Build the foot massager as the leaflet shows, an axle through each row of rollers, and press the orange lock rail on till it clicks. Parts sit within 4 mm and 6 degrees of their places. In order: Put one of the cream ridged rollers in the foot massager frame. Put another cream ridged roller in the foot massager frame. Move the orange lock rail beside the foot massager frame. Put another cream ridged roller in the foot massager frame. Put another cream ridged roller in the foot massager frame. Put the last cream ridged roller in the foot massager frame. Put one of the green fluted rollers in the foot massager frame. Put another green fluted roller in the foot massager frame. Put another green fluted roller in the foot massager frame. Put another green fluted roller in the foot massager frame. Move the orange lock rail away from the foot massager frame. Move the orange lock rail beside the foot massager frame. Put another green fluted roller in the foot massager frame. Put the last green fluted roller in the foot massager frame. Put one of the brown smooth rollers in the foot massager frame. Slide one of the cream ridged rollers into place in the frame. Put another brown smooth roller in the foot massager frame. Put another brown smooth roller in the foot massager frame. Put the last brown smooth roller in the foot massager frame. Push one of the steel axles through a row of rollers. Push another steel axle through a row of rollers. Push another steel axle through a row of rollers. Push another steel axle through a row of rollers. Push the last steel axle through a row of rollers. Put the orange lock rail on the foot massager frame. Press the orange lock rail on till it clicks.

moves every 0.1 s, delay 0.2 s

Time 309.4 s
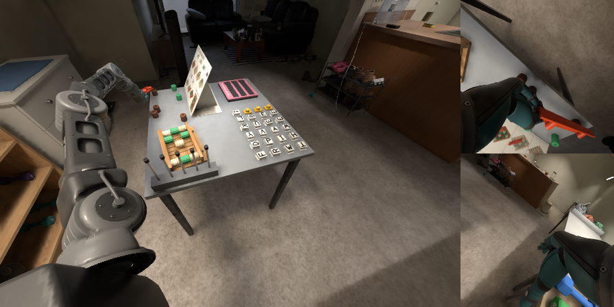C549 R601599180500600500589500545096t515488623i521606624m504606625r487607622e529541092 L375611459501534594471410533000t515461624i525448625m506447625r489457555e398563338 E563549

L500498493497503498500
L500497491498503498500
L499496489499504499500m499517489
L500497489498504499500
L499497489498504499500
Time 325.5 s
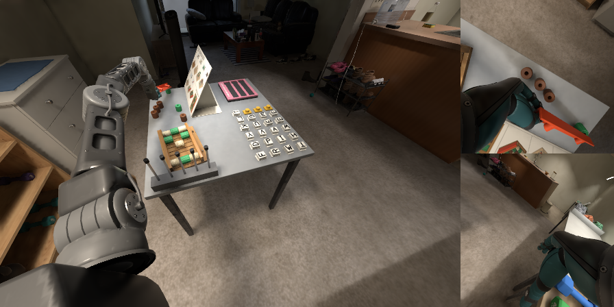C549 R601598180500600500589500545096t515488623i521606624m504606625r487607622e529540093 L395609466509545589506411544000t514461624i524449625m509446625r489457555e411561347 E563549

L493497492500499494500t509465481m498516491
L493498492500500495500
L494498493499500495500
L495498493499499494500
L495499494500499494500
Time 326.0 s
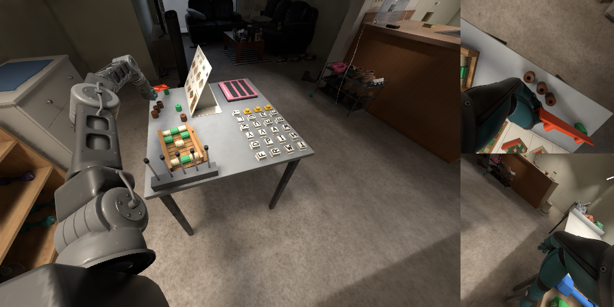C549 R601599180500600500589500545096t515488623i521606624m504606625r487607622e529540093 L391607462512545589497411545000t514461623i524449625m506446625r489457555e407559344 E563549

L494499493500499495500
L494499493500500495500
L495500492500500494500
L495502492501500494500
L495503491501500495500e485499489
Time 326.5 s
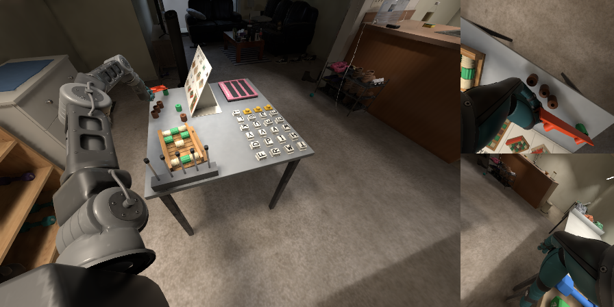C549 R601598180500600500589500545096t515488623i521606624m504606625r487607622e529540093 L388607459515544589488412546000t514461623i524449625m506446625r489457555e403558342 E563549

L495504490501501495500e483501488
L495504490501501495500e484502488
L495504490502501495500
L495504490502502495500t510465481i494521488m499517490
L495503490502502494500
